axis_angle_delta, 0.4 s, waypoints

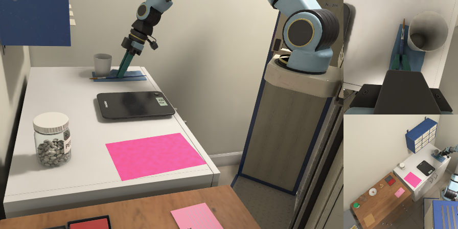R 198 -732 19, 34 -25 -91, -58 -81 0, 7. Camera 1102 -112 428, -82 -35 -46, -44 89 10

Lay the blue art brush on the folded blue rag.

position: 0.0 0.0 0.0; gripper: 2.2
